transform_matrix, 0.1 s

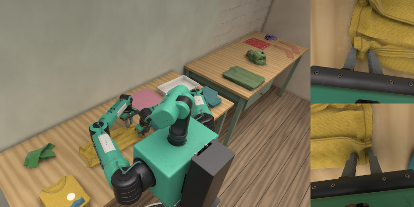R 472 -186 817, 18 1 -98, 1 -100 -1, 26. L 599 -184 817, -17 0 -99, -1 100 0, 25. Base. Camera -313 540 1946, 54 -57 -62, -69 -72 6
right matrix: 0.984 0.010 0.179 0.472 0.009 -1.000 0.010 -0.186 0.179 -0.008 -0.984 0.817; gripper: 0.026
left matrix: -0.985 -0.009 -0.172 0.599 -0.009 1.000 -0.002 -0.184 0.172 -0.001 -0.985 0.817; gripper: 0.025
base: 0.000 0.000 0.000

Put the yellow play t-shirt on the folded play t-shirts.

right matrix: 0.985 0.010 0.174 0.472 0.010 -1.000 0.004 -0.185 0.174 -0.003 -0.985 0.813; gripper: 0.025
left matrix: -0.985 -0.009 -0.175 0.599 -0.009 1.000 0.001 -0.183 0.175 0.002 -0.985 0.815; gripper: 0.024
